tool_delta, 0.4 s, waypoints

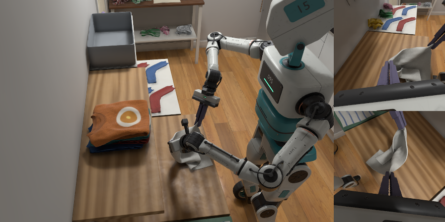R 161 1089 1143, -26 90 -36, -81 0 58, 5. L 27 1069 990, -34 71 62, 88 0 48, 4. Base. Camera 2006, 0 66 75, 100 0 0

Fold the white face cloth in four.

R508501464509501483499 L496513456495498505497 B500500500
